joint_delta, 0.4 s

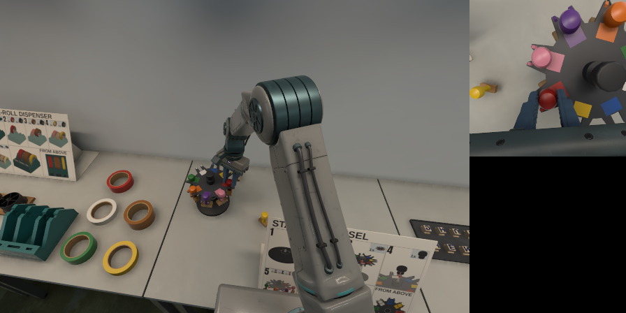R joints -25 42 -1 96 13 50 42, 518 240 152, -18 9 -98, 45 89 0, 26. Torso joints 581. Base. Camera 4 160 814, 70 8 -71, 12 -99 0

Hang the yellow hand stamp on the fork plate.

R499490499499499511502514 B500500500
